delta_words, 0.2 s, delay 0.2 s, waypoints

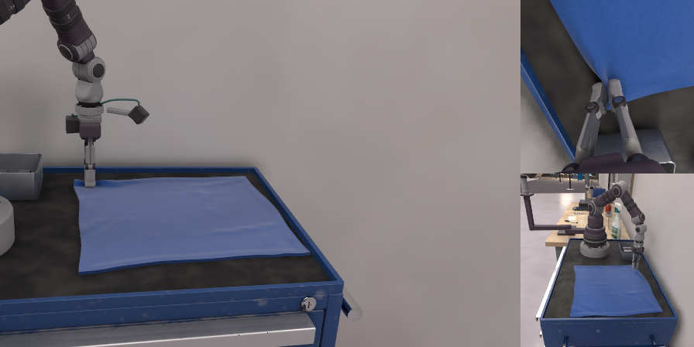R -263 365 943, 0 100 0, 33 0 -94, 3. Camera 386, 3 33 94, 100 -9 0

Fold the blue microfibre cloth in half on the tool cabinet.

R right 37 up 28 near 14 cw 1 close 3
